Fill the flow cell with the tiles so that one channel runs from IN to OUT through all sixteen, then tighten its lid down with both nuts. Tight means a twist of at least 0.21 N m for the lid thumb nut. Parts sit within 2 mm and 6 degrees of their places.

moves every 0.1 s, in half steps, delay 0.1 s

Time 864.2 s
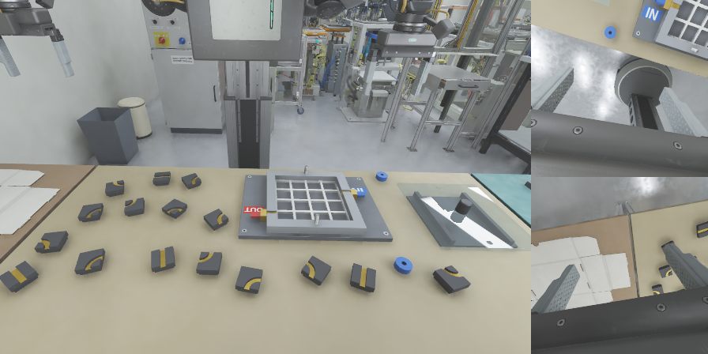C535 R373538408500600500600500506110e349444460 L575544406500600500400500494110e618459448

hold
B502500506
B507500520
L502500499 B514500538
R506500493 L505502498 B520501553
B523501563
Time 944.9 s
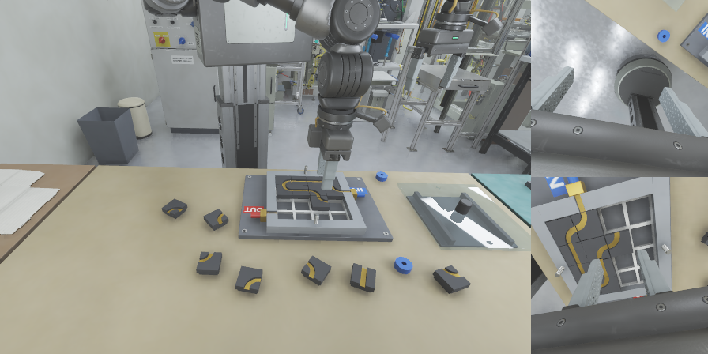C535 R534578366500600500500500400045e480484383 L605544421500600500406500467110e634459472

R500498500
hold
R500500500
B500500497
B501500488
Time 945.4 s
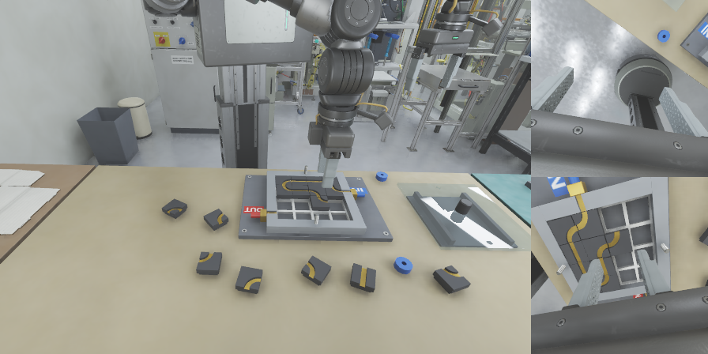C535 R534577365500600500499500400045e479483383 L605544420500600500405500467110e634459472

B502500474
R497500497 L497500497 B502500461
B502500449
R495500498 L494498496 B503500439
R496500500 B504500431
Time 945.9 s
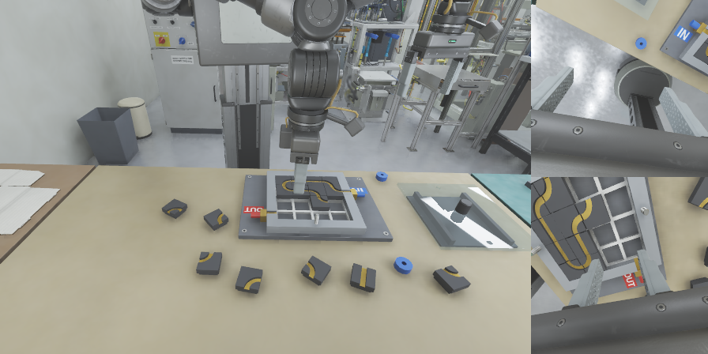C535 R513577359500600500485500401045e462483384 L591544403500600500402500482110e628459449

B504500425
L497500499 B504500424
B504500422
B504500425
B504500430
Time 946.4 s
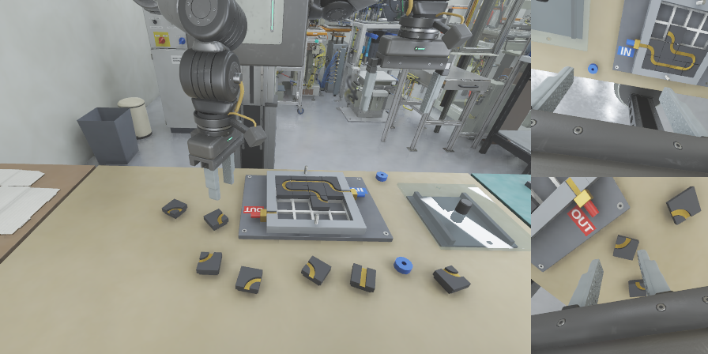C535 R469577355500600500456500410045e431483393 L557544373500600500401500512110e609459409

B503500438
L503500501 B502500447
B502500458
B501500471
R504498500 L505500502 B501500485
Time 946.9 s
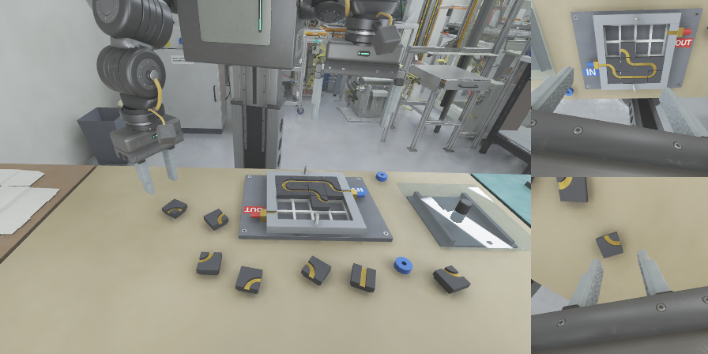C535 R446577358500600500442500418045e412483403 L536544362500600500404500527110e591459388

hold
hold
R503500501
hold
hold
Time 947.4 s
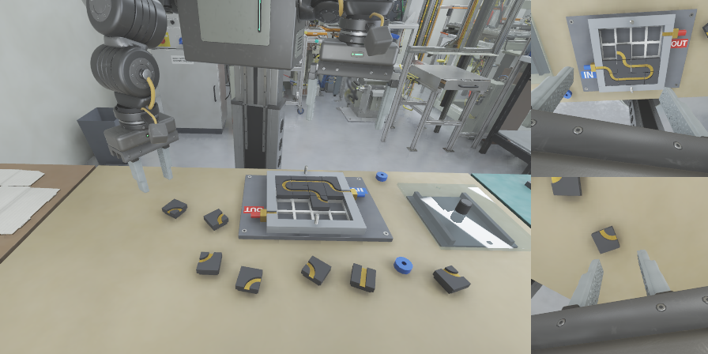C535 R447577358500600500442500419045e412483404 L537544362500600500404500528110e590459387

hold
hold
hold
R491498508 L498504496500510500460
R478496520 L495510489500524500460
